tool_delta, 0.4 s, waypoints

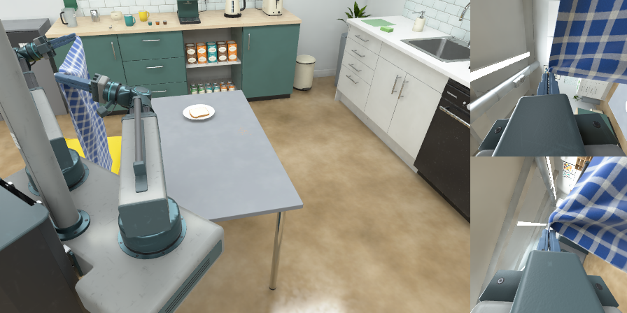R -517 395 924, -96 -28 5, -25 93 28, 2. L -638 394 1327, 93 -28 24, 31 95 -7, 1. Camera 1763, 0 59 80, 100 0 0

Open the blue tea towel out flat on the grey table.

R500499500500500500501 L500500500500500500502
